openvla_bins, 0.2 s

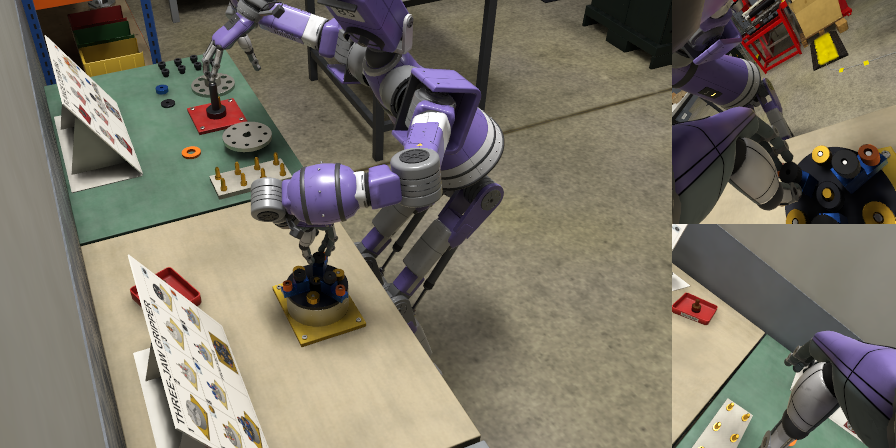R -247 -369 1834, 2 77 64, -90 29 -32, 96, tips 15 -12 123, 21 106 124, 4 106 125, -13 107 122. L -39 64 1630, 2 77 64, -74 44 -51, 25, tips 17 -26 124, 23 -68 125, 5 -66 125, -10 -43 56. Base. Camera 1211, -2 -77 -64

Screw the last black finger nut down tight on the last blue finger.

128 128 128 128 128 128 255 128 128 128 128 128 128 128 128 128 128 128 128 129 128 128 127 61 73 87 127 129 128 128 128 128 129 127 128 128 130 133 128 128 128
